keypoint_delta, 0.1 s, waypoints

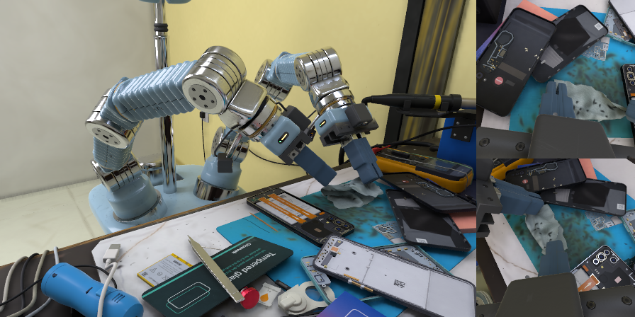R 139 210 495, 76 64 4, 14 -11 -98, 0. L 229 225 536, 34 71 -62, -88 0 -48, 2. Camera 1031, 1 35 94, 100 -2 0

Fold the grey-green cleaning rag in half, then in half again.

R497475514499501504501500496 L498497499504499503496499499
